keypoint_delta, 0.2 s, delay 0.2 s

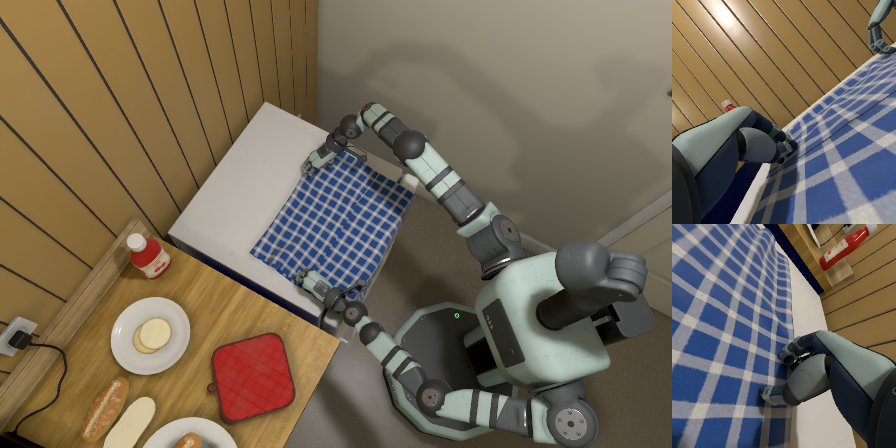R 12 1403 770, -6 100 5, -87 -3 -49, 43, tips 13 10 104, 18 65 105, 3 67 105, -11 66 102. L -27 1402 439, -46 72 52, 66 67 -34, 0, tips 10 -41 103, 16 -39 104, 2 -40 106, -10 -37 101. Camera 1417, 4 92 39, 100 -5 0

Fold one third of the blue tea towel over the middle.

R462505504479500492517501504t499511499i500493500m500492500r500491500 L497503497501500499500500499t505486494i501509496m502507496r500501500
